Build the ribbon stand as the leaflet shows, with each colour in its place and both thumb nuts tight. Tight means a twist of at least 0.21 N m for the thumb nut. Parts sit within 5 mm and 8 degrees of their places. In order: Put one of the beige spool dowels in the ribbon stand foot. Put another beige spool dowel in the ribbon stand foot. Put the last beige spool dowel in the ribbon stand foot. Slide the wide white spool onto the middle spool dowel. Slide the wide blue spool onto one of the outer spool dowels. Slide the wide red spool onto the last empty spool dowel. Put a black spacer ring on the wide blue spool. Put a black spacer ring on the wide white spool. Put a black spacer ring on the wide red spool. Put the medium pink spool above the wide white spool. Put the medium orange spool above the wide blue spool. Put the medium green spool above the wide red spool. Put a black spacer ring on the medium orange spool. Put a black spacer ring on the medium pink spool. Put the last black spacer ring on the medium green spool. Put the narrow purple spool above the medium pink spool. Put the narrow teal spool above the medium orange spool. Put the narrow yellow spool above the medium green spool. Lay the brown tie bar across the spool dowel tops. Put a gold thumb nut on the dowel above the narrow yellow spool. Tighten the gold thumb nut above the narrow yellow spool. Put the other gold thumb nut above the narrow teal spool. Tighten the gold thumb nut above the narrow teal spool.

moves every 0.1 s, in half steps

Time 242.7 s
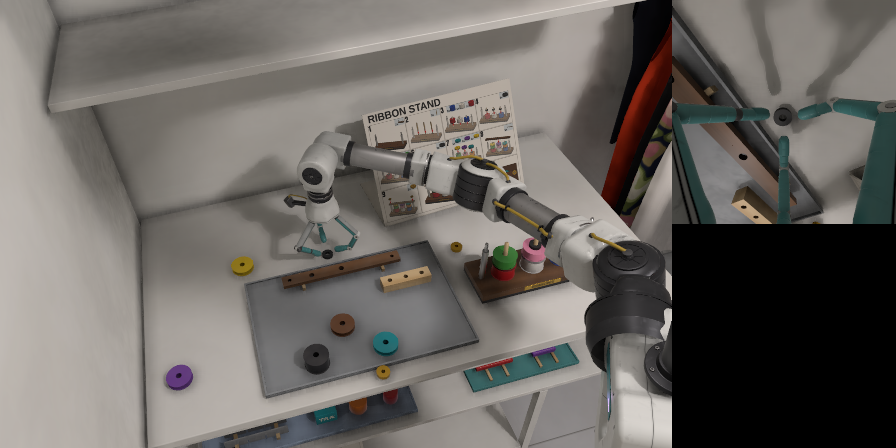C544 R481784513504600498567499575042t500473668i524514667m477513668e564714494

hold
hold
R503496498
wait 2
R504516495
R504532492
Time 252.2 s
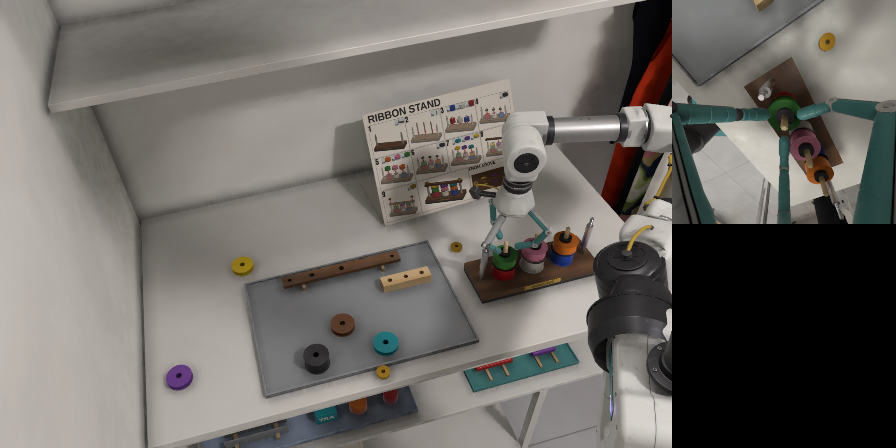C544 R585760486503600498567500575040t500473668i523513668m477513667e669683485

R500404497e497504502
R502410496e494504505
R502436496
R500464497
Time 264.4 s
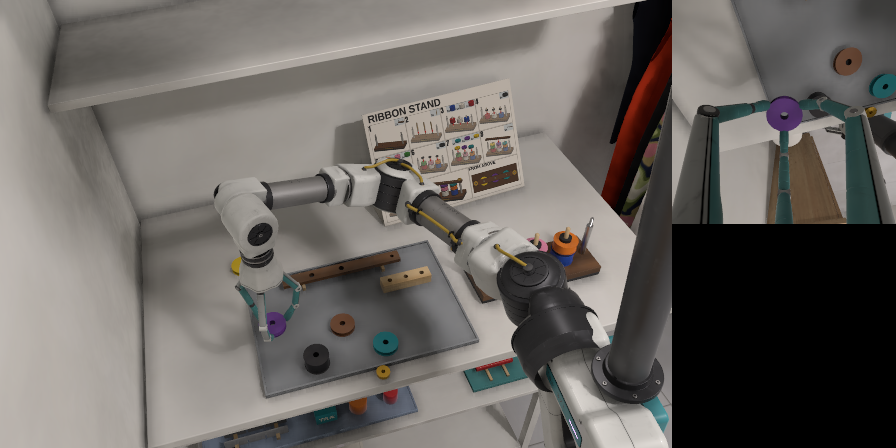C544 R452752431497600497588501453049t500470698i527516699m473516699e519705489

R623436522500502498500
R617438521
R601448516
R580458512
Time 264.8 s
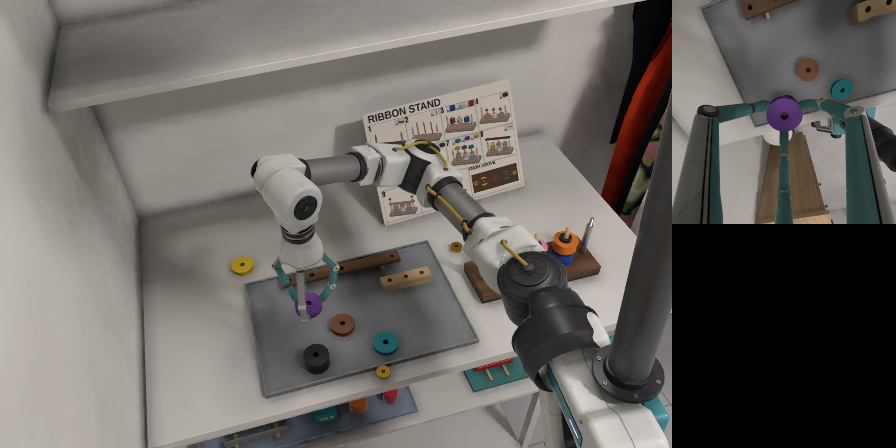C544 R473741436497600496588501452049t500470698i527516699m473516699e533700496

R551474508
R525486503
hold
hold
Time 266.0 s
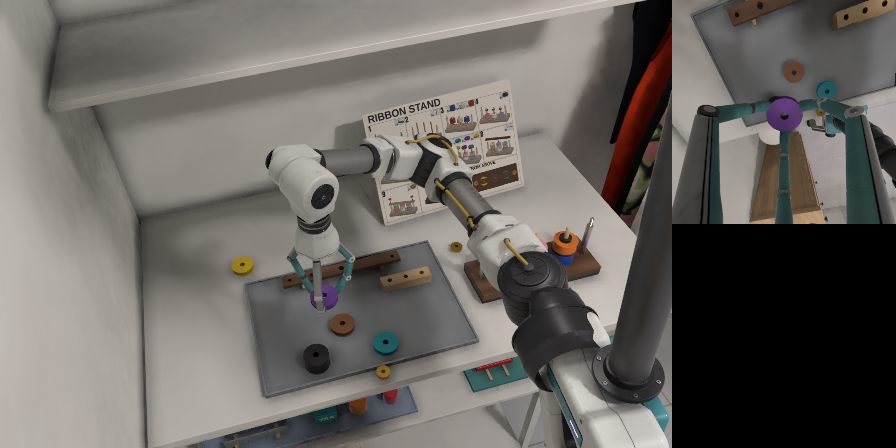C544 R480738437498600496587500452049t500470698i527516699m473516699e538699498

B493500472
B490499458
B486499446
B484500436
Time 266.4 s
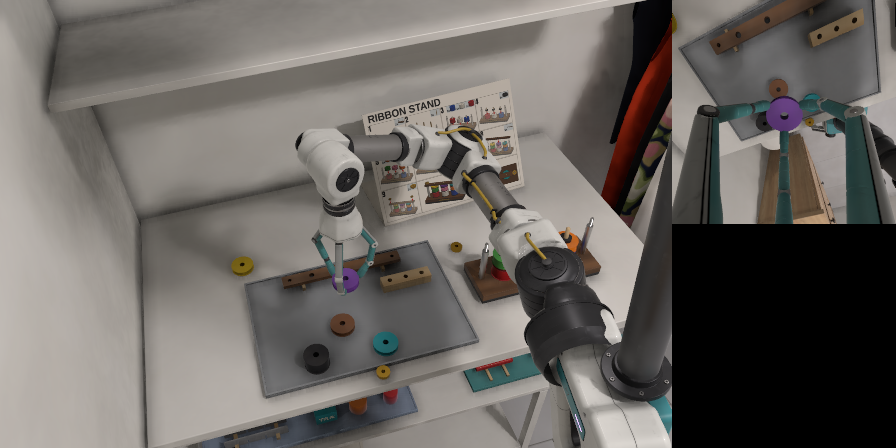C544 R493738450498600497581500442049t500470698i527516699m473516699e558699504

B482500428
B481500424
B481500425
B482500428
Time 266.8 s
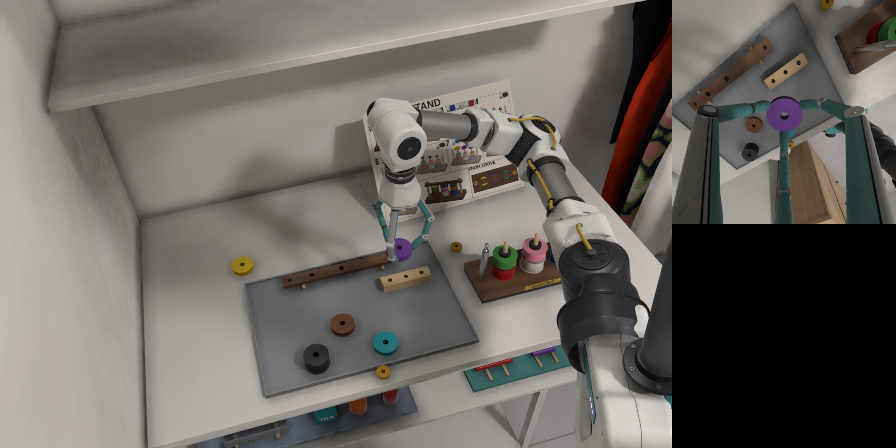C544 R523738469497600497567500426049t500470698i527516699m473516699e597699508

B484500434
B486500443
B489500455
B492500469
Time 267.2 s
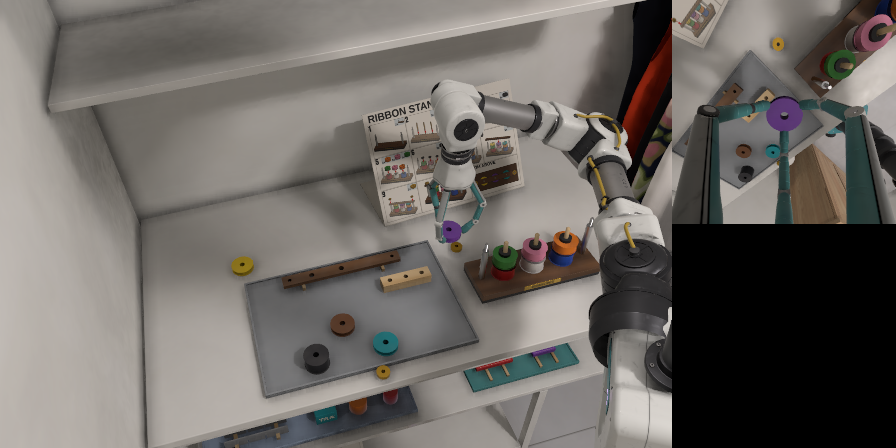C544 R546738479496600497555500416049t500470698i527516699m473516699e627699506

B496500485
hold
hold
hold
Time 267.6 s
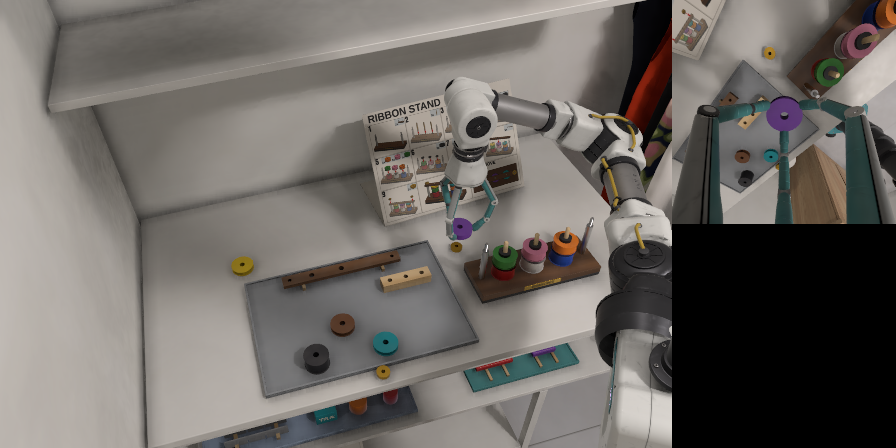C544 R552738481496600498552500414049t500470698i527516699m473516699e632699505

hold
hold
hold
R527500494
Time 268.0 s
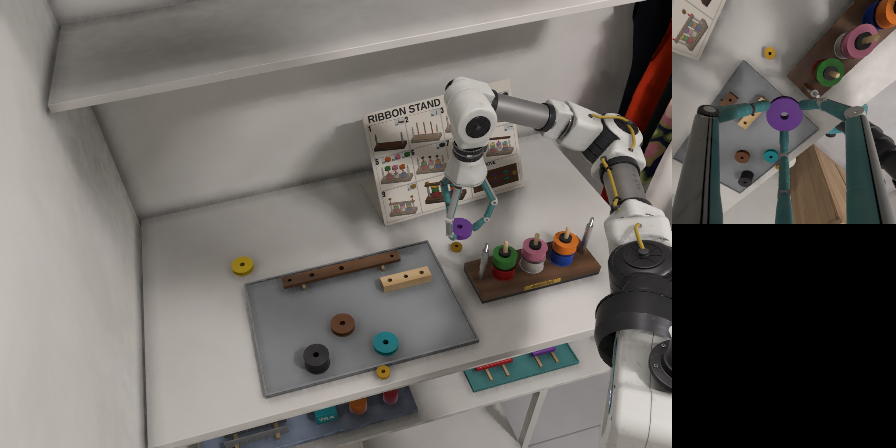C544 R552738481497600498552500414049t500470698i527516699m473516699e632699505

R556504490
R589506488500502500500
R607508485
R616508485
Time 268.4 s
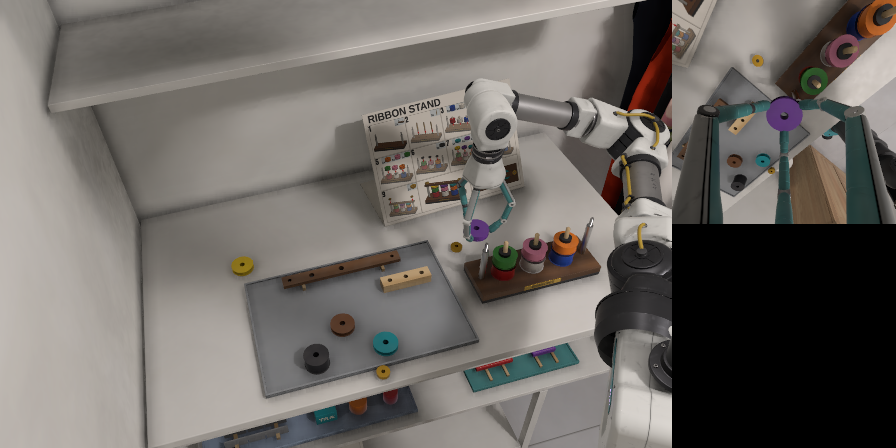C544 R563740480496600498551500414049t500470698i526516699m473516699e647694501

R617510484500502500500
R616508485e644450412
R608508486e630460408
R594506488499502499500e605474417
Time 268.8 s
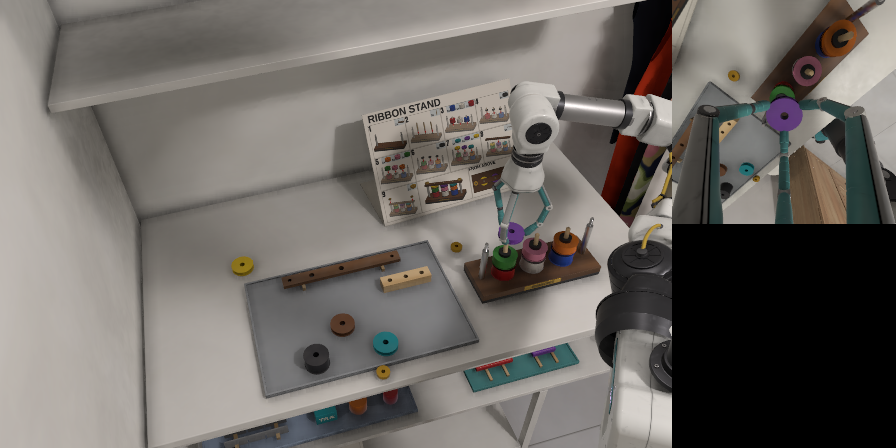C544 R582741478496600498550500414049t500470698i526516699m473516699e670686488

R574506490t500516497i476485492m525486492
R550504493
R530502495
R517498495i477487492m524487492
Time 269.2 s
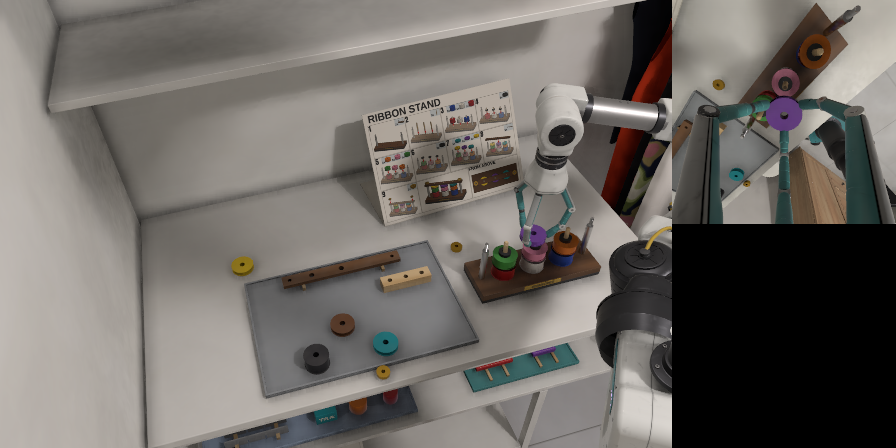C544 R592743477497600498550500413049t500470699i527515699m474516699e681683479

R510498496t500516497i477488493m523487493
hold
Rt500515496i478488493m521488493
Rt500514497i479489494m520488494
Rt500513497i481490494m519489494
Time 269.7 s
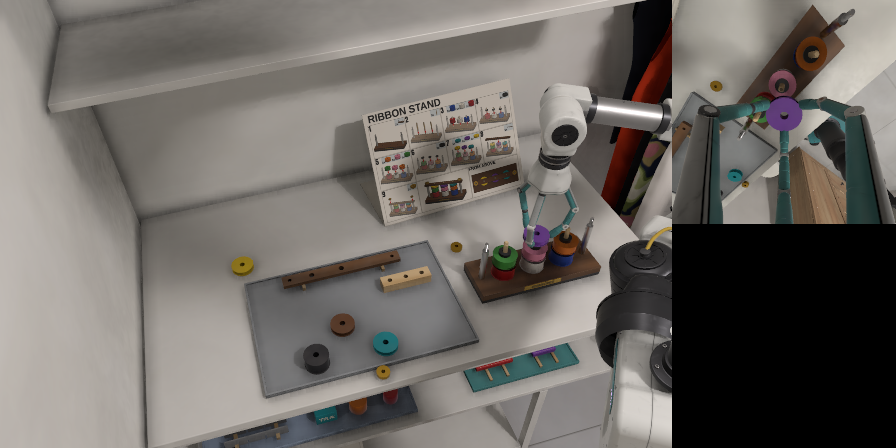C544 R594743477497600498550499413049t500470699i527516699m473516699e682683478

hold
Rt500512497
hold
Rt500513497
R505498506t500515497i479489494m521488494
R512498519i478488493m522488493
R517500531
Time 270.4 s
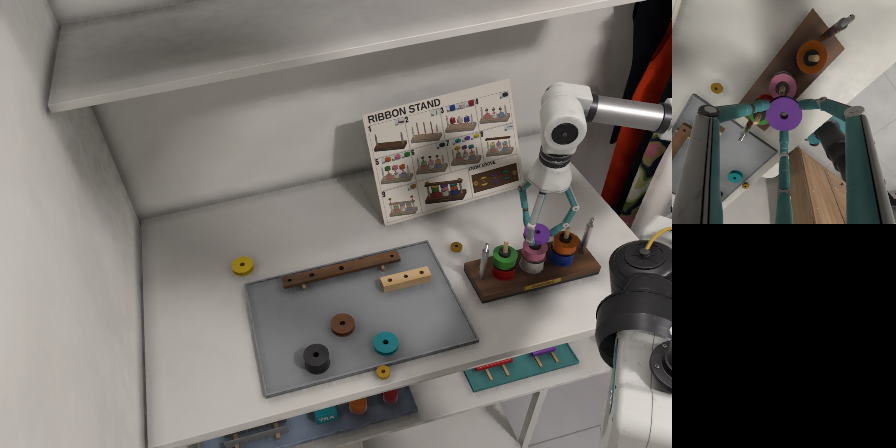C544 R595743479497600498550499413049t500469699i527515698m473516699e683683477

R519502534i479488494m521488494
R517506531
R513512523
R508516512t500514497i480489494m520488494
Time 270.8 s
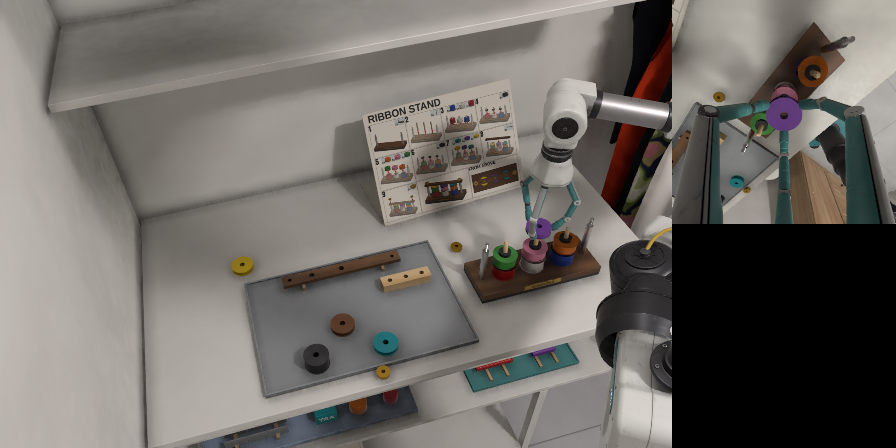C544 R597745485497600497550499413049t500469699i527515698m473515699e685682475

R504520504
R501520499
R500518497
R500512497
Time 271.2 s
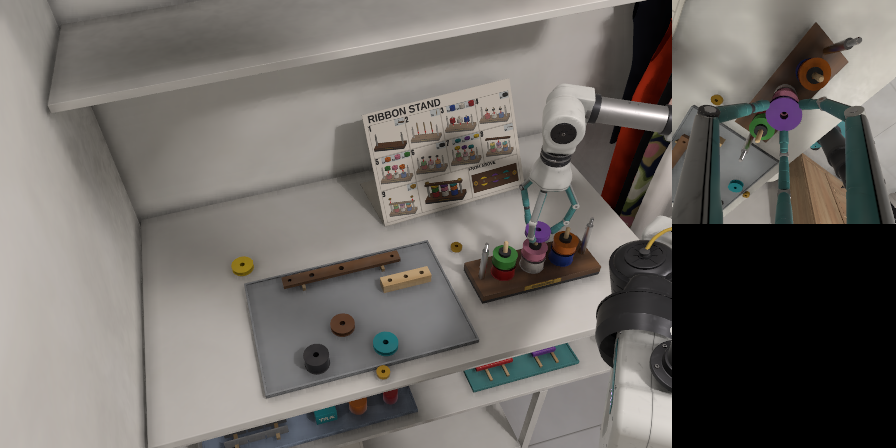C544 R597748485497600498550499413049t500469699i527515698m473515699e686682474

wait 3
R500498497
hold
R500500497
R502510496e506510498
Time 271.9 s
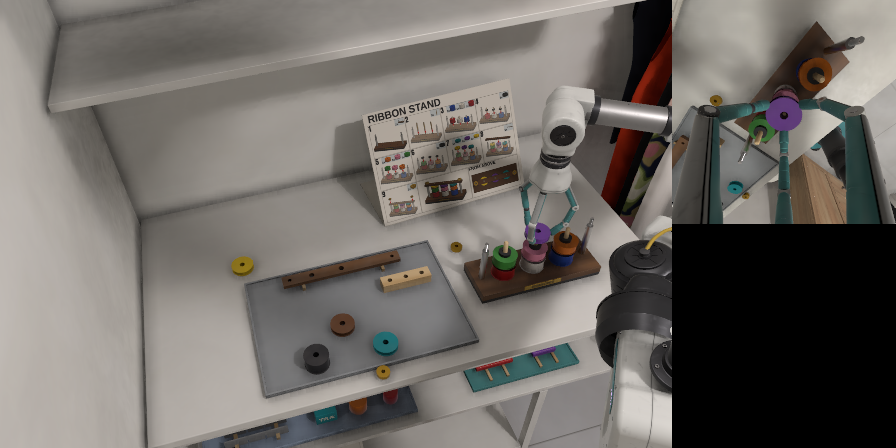C544 R597749485497600498550499413049t500469699i527515698m473515699e686682474

R502522496
R502530496
R502530496
R500522497
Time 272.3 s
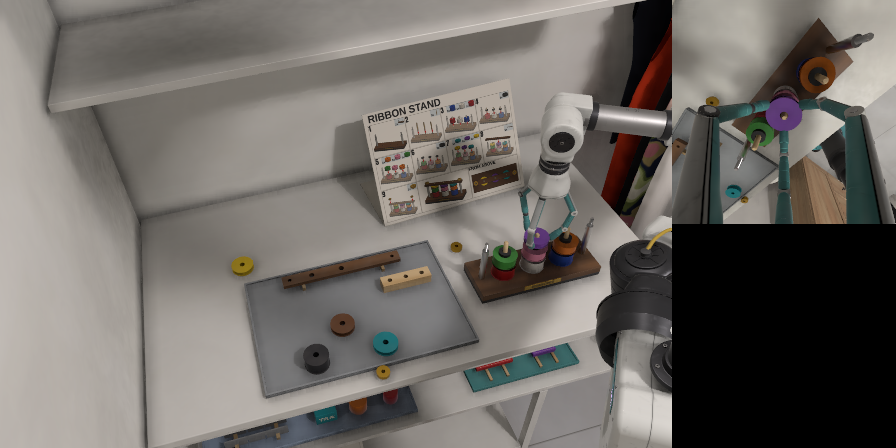C544 R597753485497600498550499413049t500469699i527515698m473515699e686683474

R500512497
hold
hold
hold
R503498497
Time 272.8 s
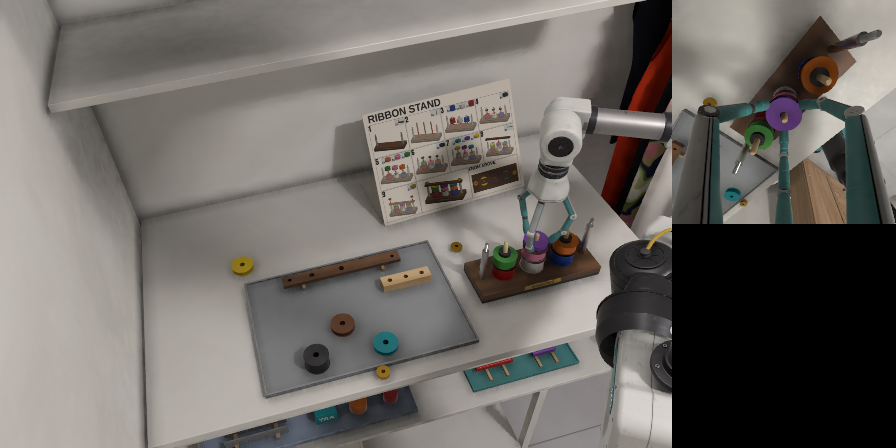C544 R597755485497600498550499413049t500469699i527515698m473515699e686683474

R504498496t500511498i485492496m515491496
Rt500504499i495497499m505497499
Rt500499500i501500500m499500500
Rt500499500i501501500m499501500
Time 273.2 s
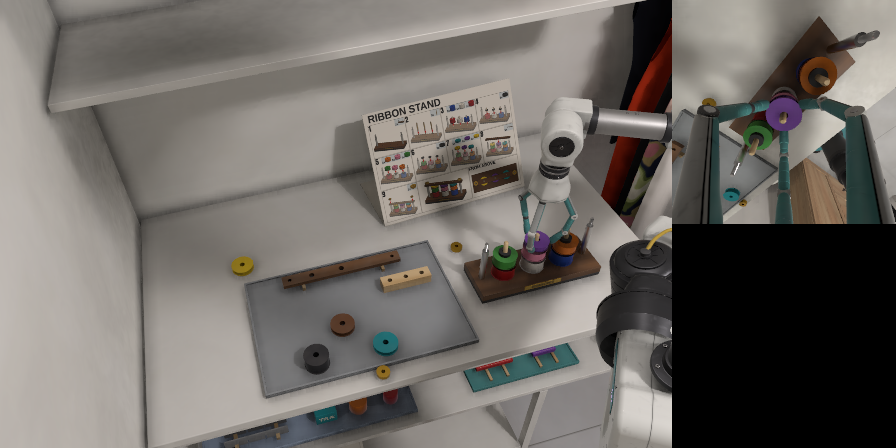C544 R598755485497600498550499413052t500468699i528516699m472516699e686683474

Rt500498500i501501500m499501500
Rt500498500i502501500m498501500
Rt500494500i505503500m495502500
Rt500493500i506503500m494503500
hold
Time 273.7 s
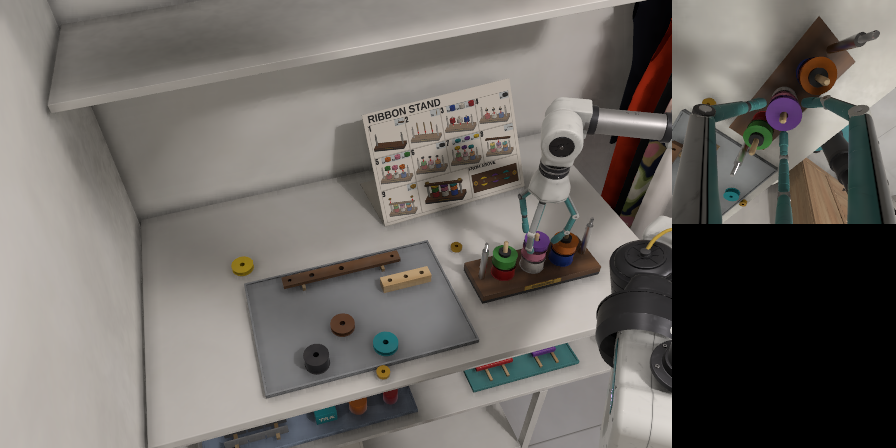C544 R598755485497600498550499413064t500461699i533519699m467519699e686683473

Ri503502501m497502501
hold
hold
Rt500499501
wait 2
R500494497
R500486497
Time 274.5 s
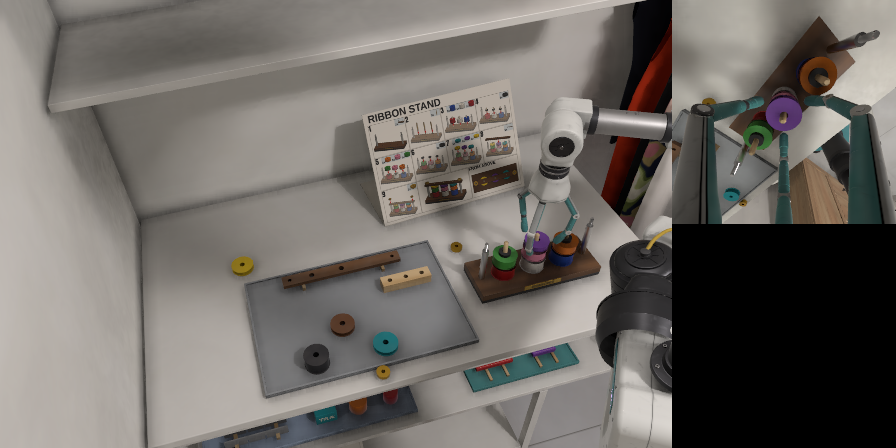C544 R598755485497600498550499413071t500458700i536521700m464521700e686683474

R491462492
R478438485500502500500
R445432469500504500500
R414442451500506500500e417518582
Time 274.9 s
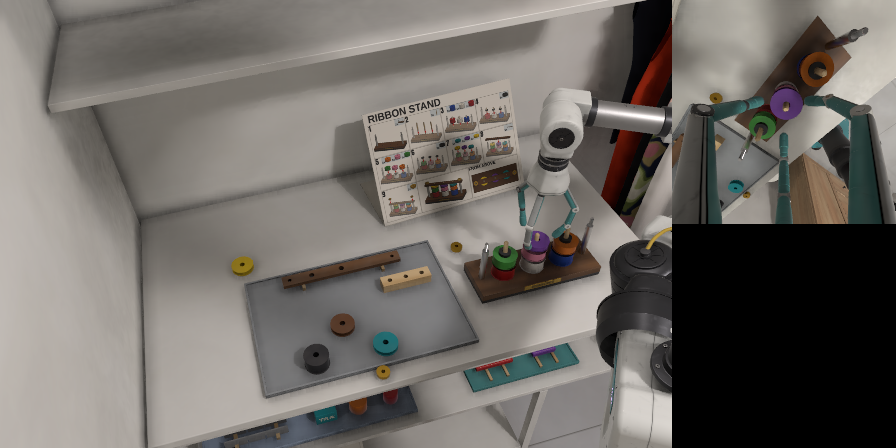C544 R595748483497600498549500413071t500458700i536521700m464521700e683683477

R390460440500506500500e386530601
R381472432500506500500e365542607
R379478431500506500500e344550601
R378480426500506500500
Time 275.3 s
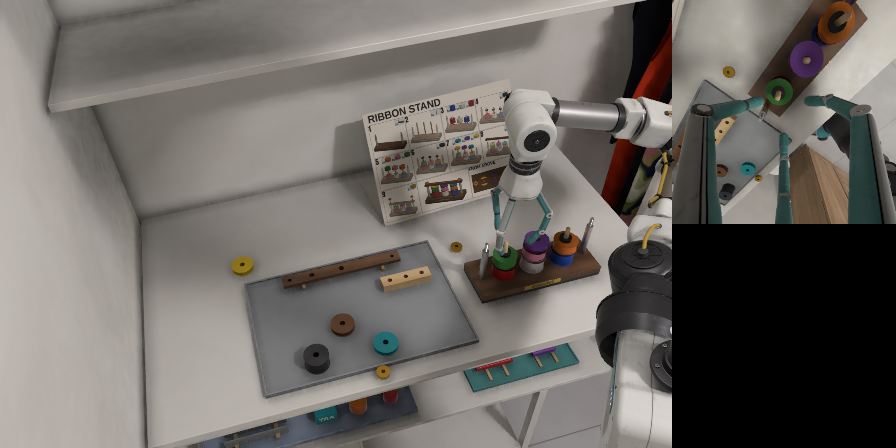C544 R578743475497600498546500411071t500458700i536521700m464521700e661689494

R378482426499506501500
R378482426499506501500
R379480428500506500500e309550539
R379478428500506500500t500497500i502501500m498501500e320524521
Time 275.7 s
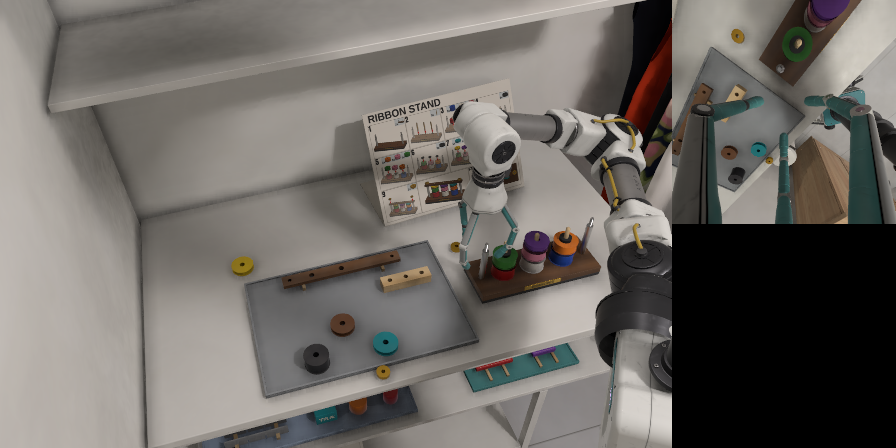C544 R556740462497600497543499410071t500458700i536521700m464521700e628700506

R378478429m498502500e335490505
R378480429501506501500i502501500e356466495
R378482429501506501500e369448485
R378486429501506501500e382438479
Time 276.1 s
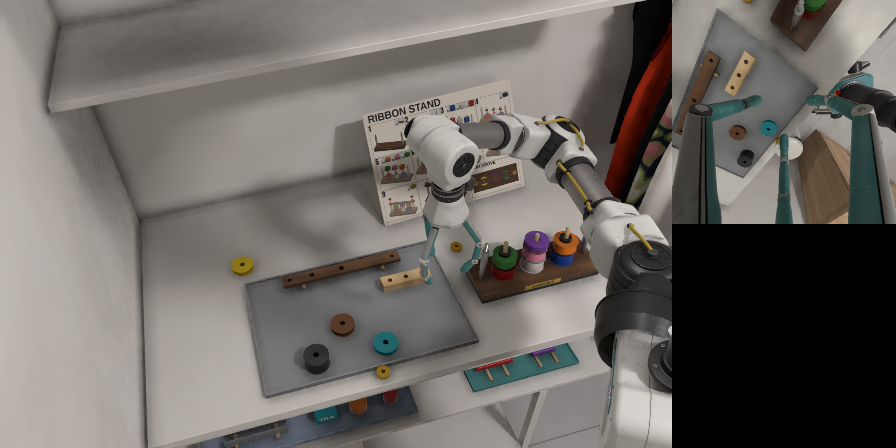C544 R535737450497600498540499408075t500456700i538522700m462522700e600697505

R379490431500506503500e394428471
R383498432500506503500e401428465
R392522439500506503500e413452465
R407554446500506503500
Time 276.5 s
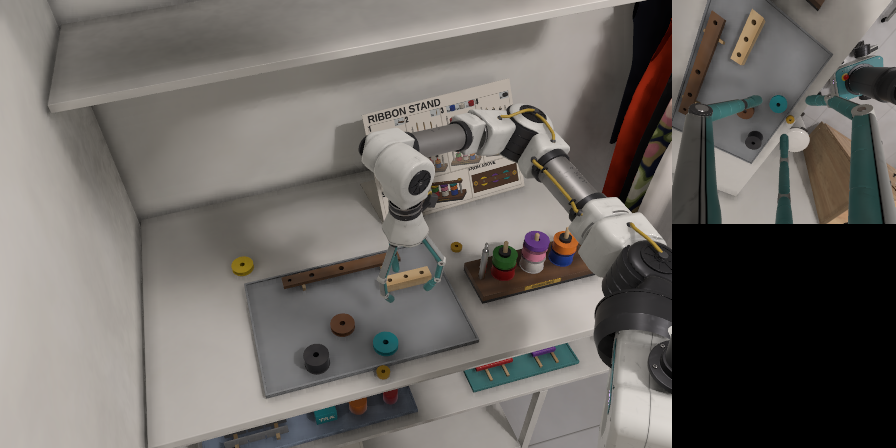C544 R515737440497600498537500407076t500456700i538522700m462522700e581685500

R437590462500506503500
R467614478500506503500
R489628491500506503500
R499628496499506501500
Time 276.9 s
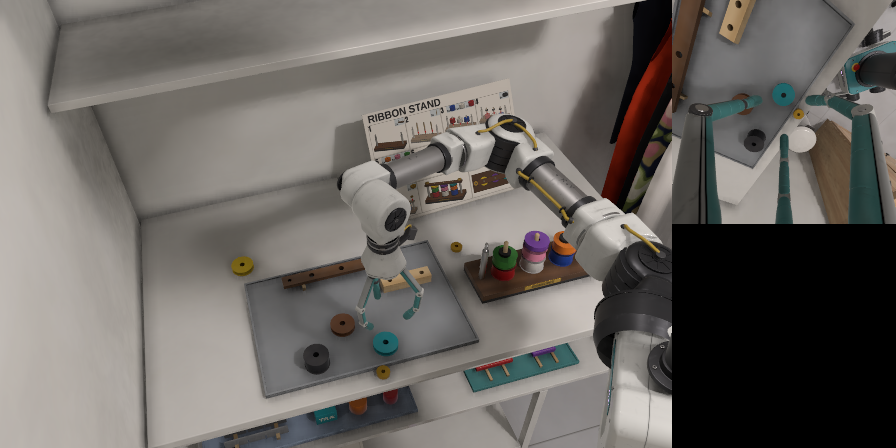C544 R506754435497600499533500406076t500456700i538522700m462522700e575691497

R500612497
R500590497
R500560497e505522503
R503536497
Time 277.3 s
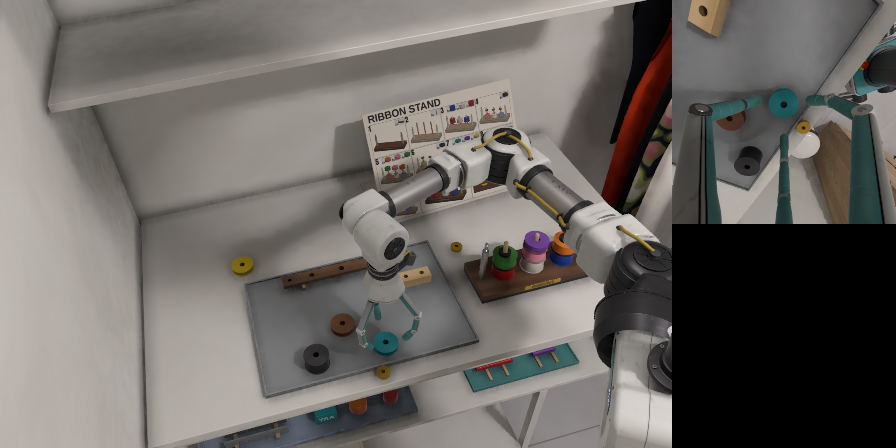C544 R506771435497600498532499405076t500456700i538522700m462522700e575698498

R501516499
R503506497
hold
R500500497
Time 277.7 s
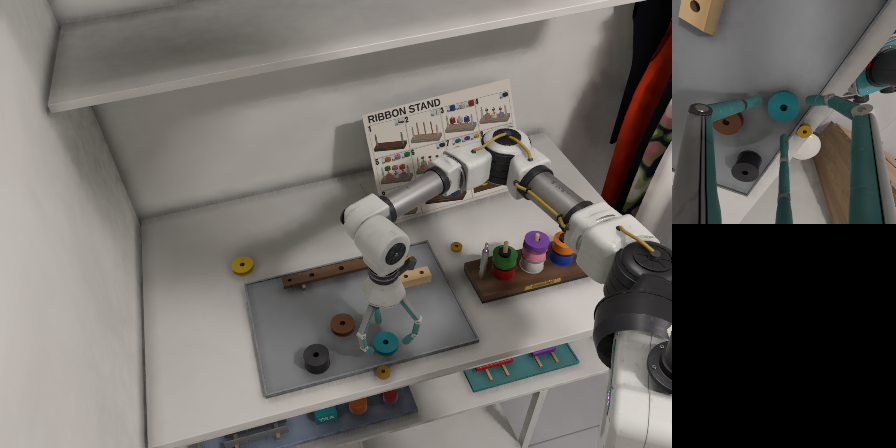C544 R506773435497600498532499405076t500456700i538522700m462522700e576698498

hold
hold
hold
R503516500
R504532502
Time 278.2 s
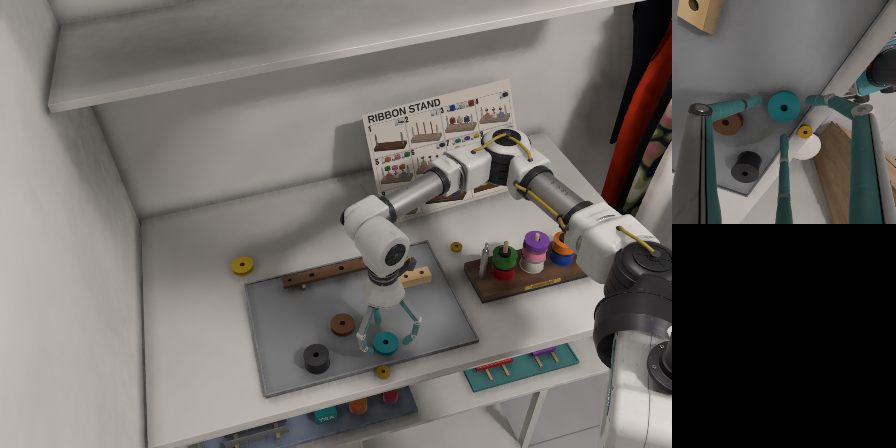C544 R506774435496600498532499405076t500456700i538522700m462522700e576699498

R505534503
R503524500
hold
hold
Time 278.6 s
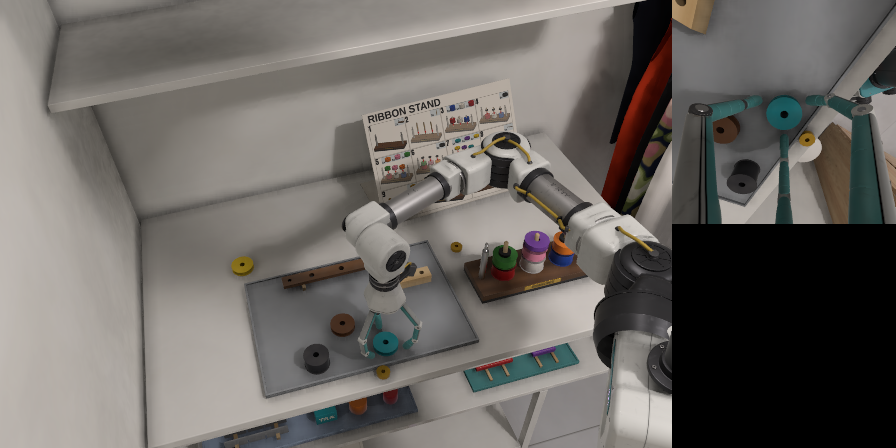C544 R507779436497600498532499405076t500456700i538522700m462522700e576701498

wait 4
R503498497
hold
hold
R501498499
hold
hold
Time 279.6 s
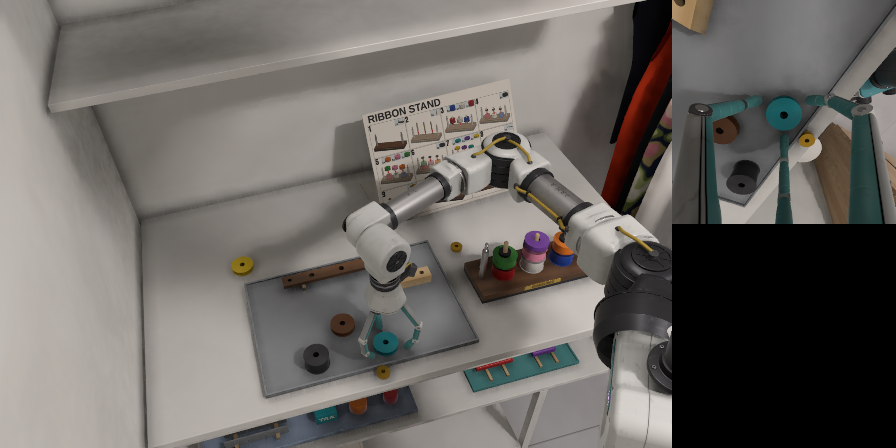C544 R507779436496600498532499405076t500456700i538522700m462522700e576701498

R501500499t500506500i495497500m505497500
Rt500512500i490494500m510494500
Rt500512500i490494500m510494500
R502500496t500506498i492495498m508495498
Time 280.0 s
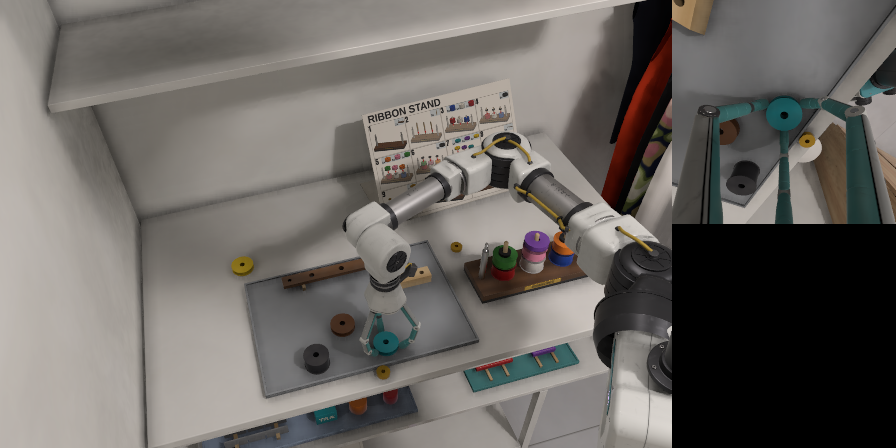C544 R507779436496600498532499405054t500467700i529517700m471517700e576701499

Rt500501500i499499500m501499500
R502498496t500508498i492496498m509495498
R500490497t500517497i482490496m518490496
R500480497t500524494i472484491m528484491
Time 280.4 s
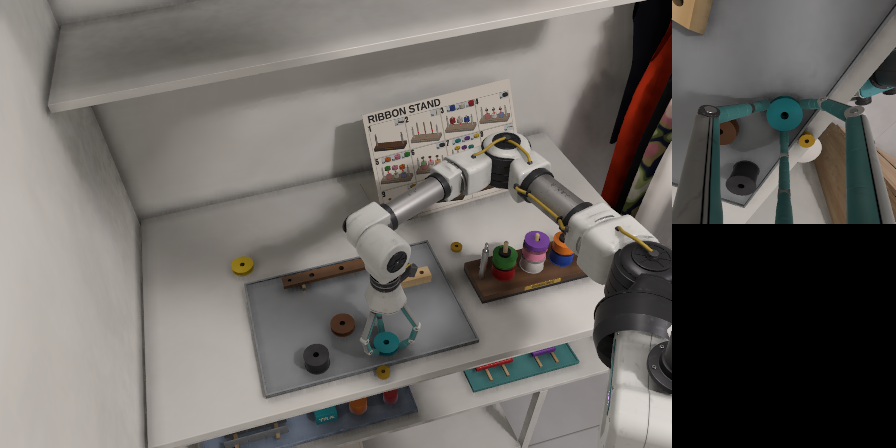C544 R507779436497600498532499405051t500469699i528516699m472517699e576701498

R500450497t500522494i472483491m528483490
R502420496t500518495i476485492m525485492
R503388497t500515496i480487494m521487494
R504368499t500514497i482488495m519488495
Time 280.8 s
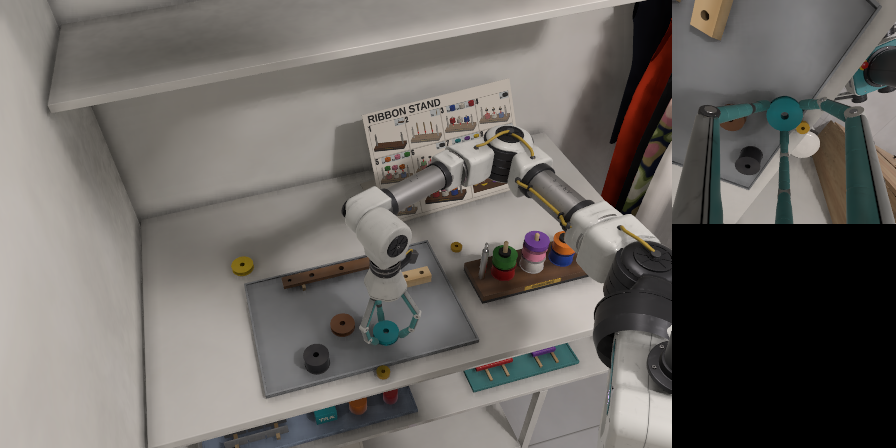C544 R507768436496600498532499405050t500470699i527516699m472517699e576697499

R508358503t500513497i483489495m518489495e508440500
R518360511501498499500
R543384534
R573418558
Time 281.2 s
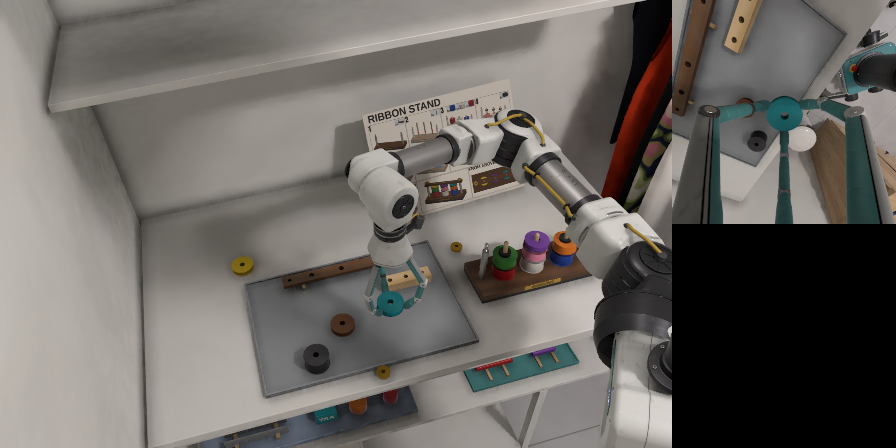C544 R511745439496600498532500405050t500470699i527516699m472517699e579688499

R597454579500498500500
R608478588500498500500
R612492593
R611496591501498499500
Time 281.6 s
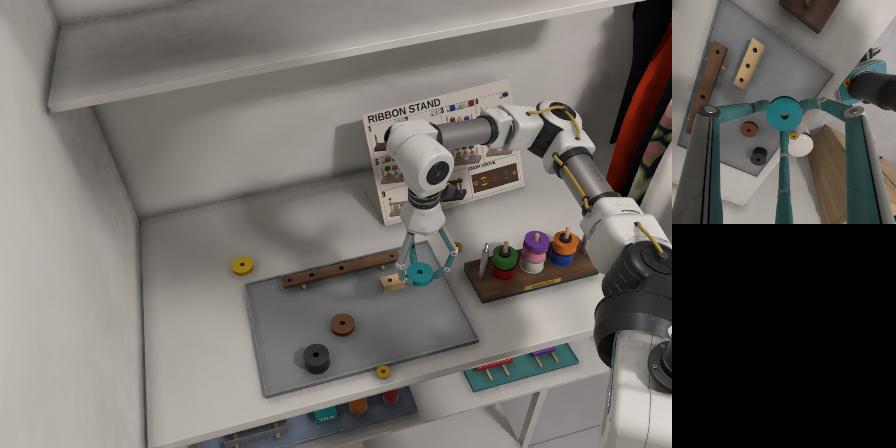C544 R528741454496600498533500406050t500470699i527516699m472517699e600688505

R612498590
R614500589501498499500
R617500586501498499500i482488495m519489494
R623500581
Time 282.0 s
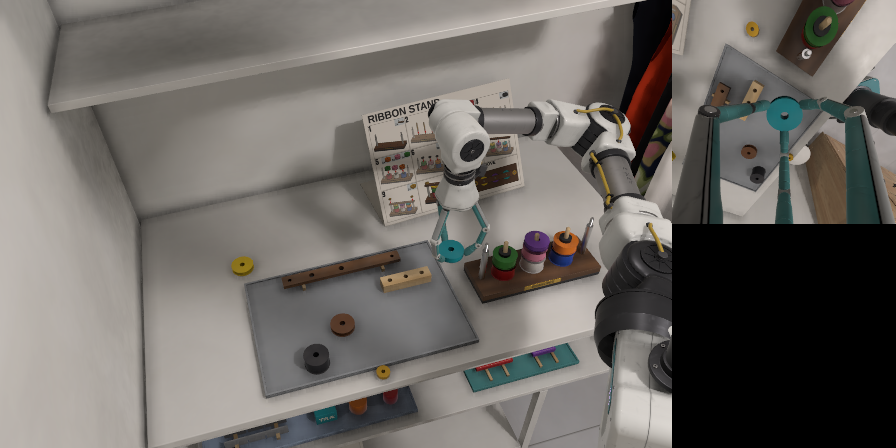C544 R544741468496600498534500406050t500470699i527516699m472517699e625692506

R631498566501498499500
R637496549
R643498531501498499500e655528445
R645498521500498497500t500515497i481488494m520488494
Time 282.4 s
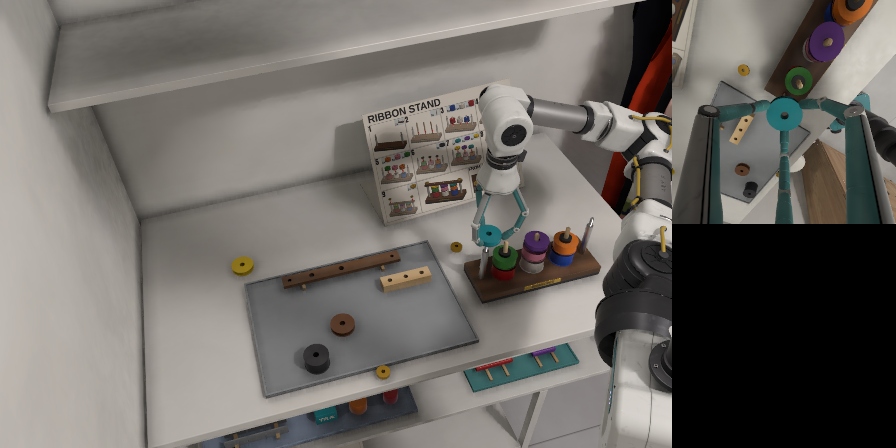C544 R570741478496600499535500406050t500470699i527516699m473517699e651696500

R645498513499498499500e652526418
R648498510499498499500e656508398
R648498510e659480377
R643498510501498499500t500514497i481489495m519489495e648456363
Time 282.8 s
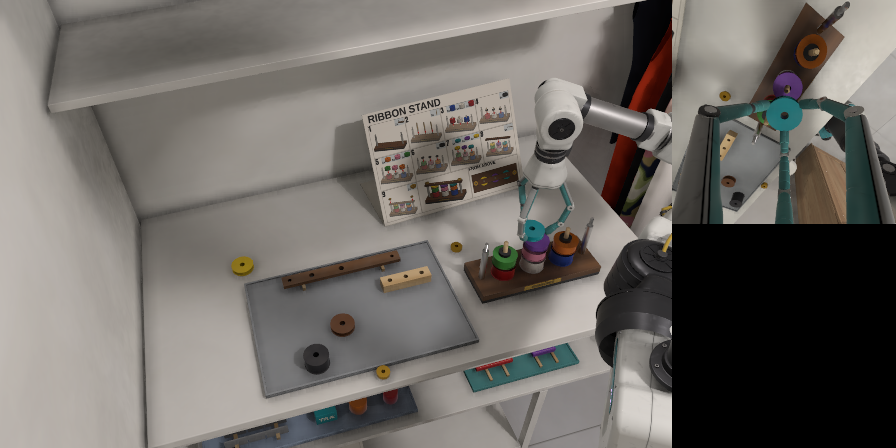C544 R594742481496600498536500407050t500470699i527516699m473517699e677698485

R623498508e625442364
R597500507e593436379
R563502505e559448413
R537502502e532460445
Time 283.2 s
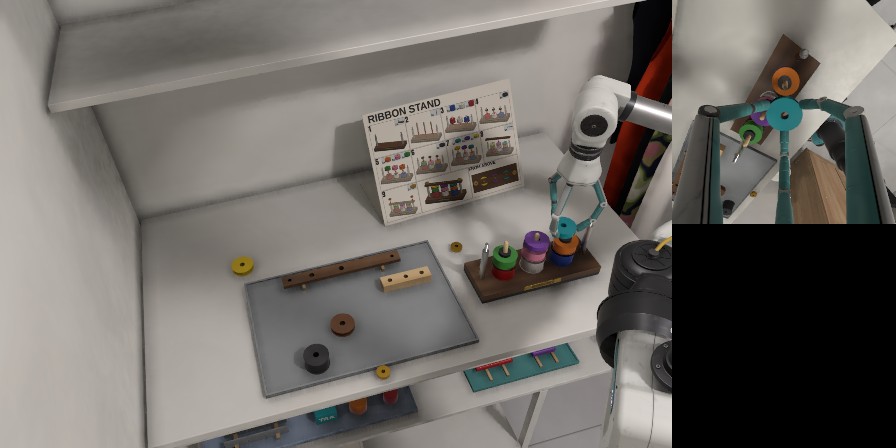C544 R609742482496600498537500407050t500470699i527516699m473517699e694689465

R516502499t500513497i482489495m518489495
R504502499
R500502497
hold
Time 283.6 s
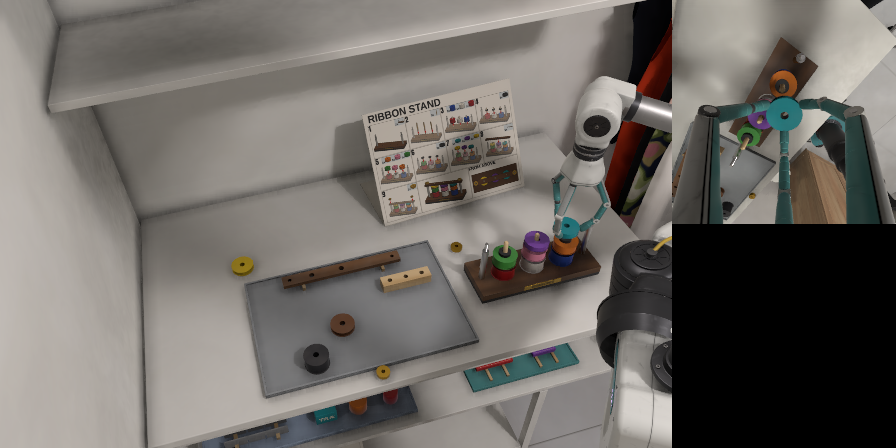C544 R611743483496600498537500407050t500469699i527516699m473516699e696686461

hold
Rt500514497m519489494
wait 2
R509498510
R517498522
R522502531
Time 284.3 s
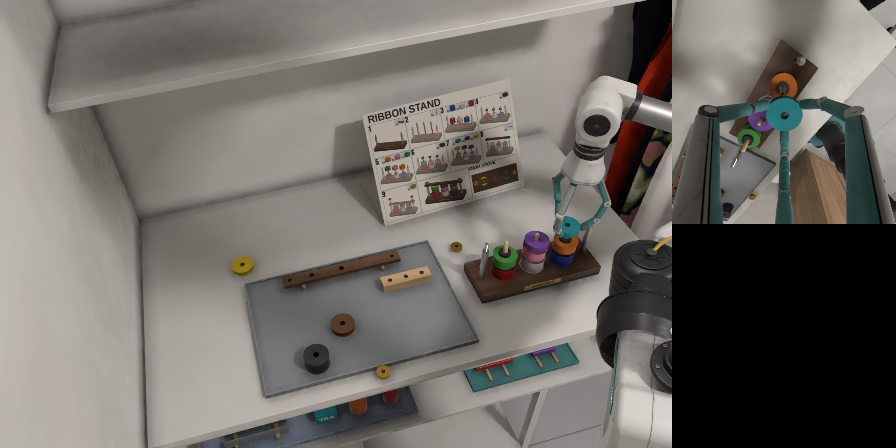C544 R612743484496600498537500407050t500470699i527516699m473517699e697686461

R522504528
R516510521
R509514513
R505518506
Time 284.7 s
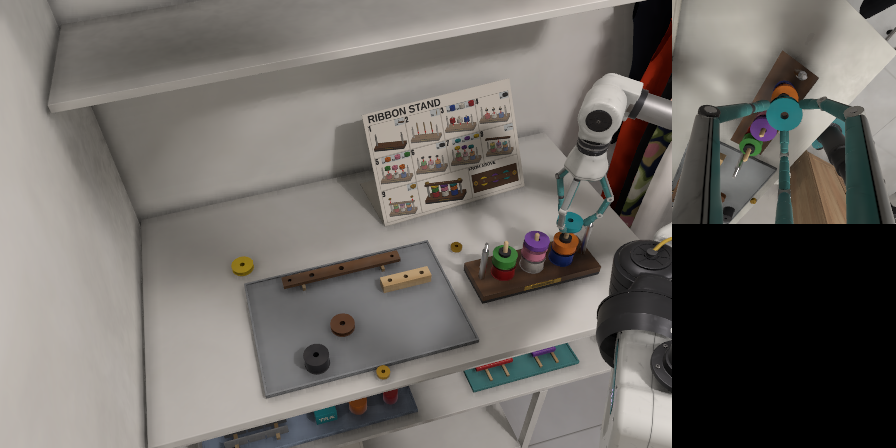C544 R614744488496600498537500407050t500470699i527516699m473517699e698686459

R503520503
R501520499
R500518497
hold
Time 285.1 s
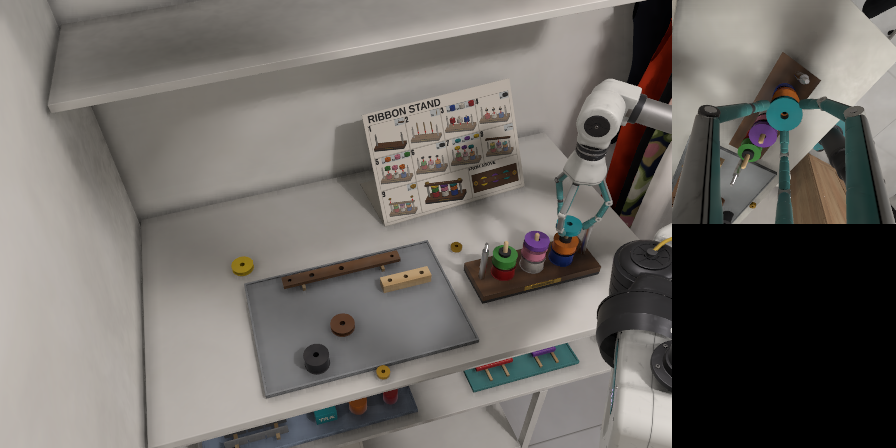C544 R615748489496600498537500407050t500470699i527516699m473517699e698687458

hold
hold
R500498497
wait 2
R499510499
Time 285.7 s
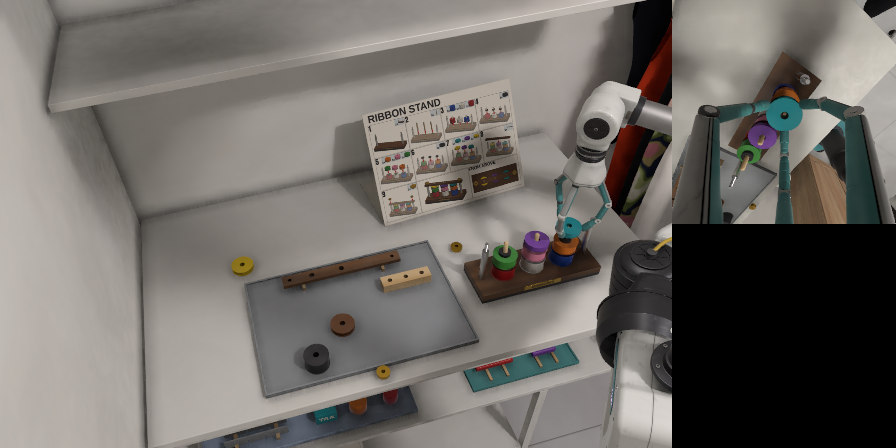C544 R615749489496600498537500407050t500470699i527516699m473517699e698687458

R499522501e500512503
R499530501
R500528500
R499520499
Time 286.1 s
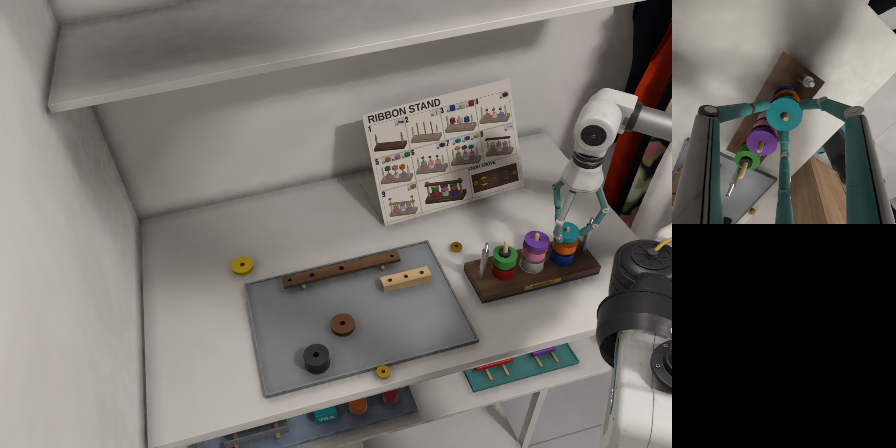C544 R615754489496600498537500407050t500470699i527516699m473517699e698688459

R500512497
hold
hold
hold
R503498500
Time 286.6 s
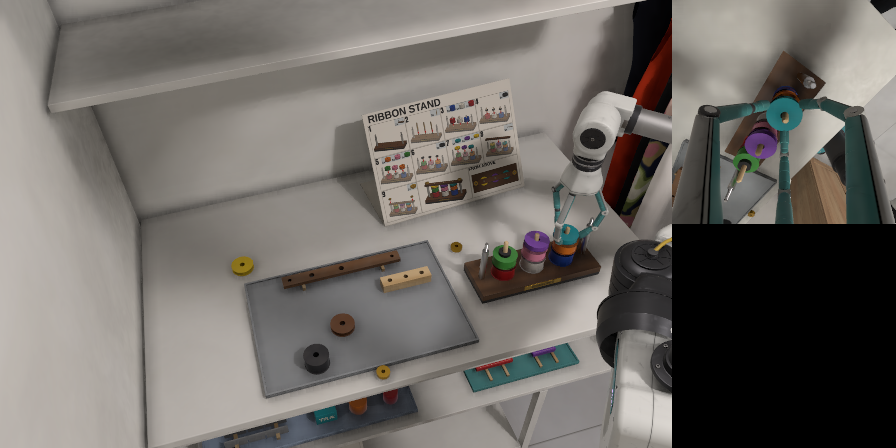C544 R615755489496600498537500407050t500470699i527516699m473517699e698688458

R504498502t500510498i486492496m514491496
R504498502t500503499i495497499m505497499
Rt500499500i501500500m499500500
Rt500499500i501501500m499501500
Rt500499500i502501500m499501500
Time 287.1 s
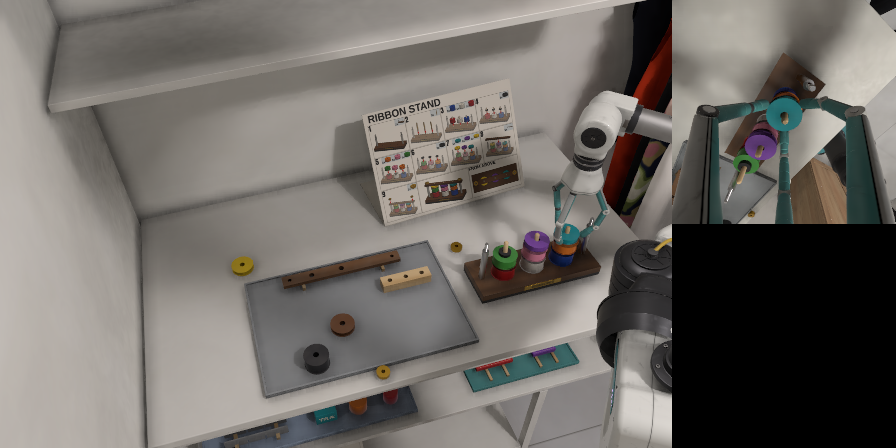C544 R615755490496600498537500407053t500468699i529517699m471517699e699688458

Rt500498500i502501500m499501500
Rt500494500i505502500m496502500
Rt500492500i506503500m494503500
hold
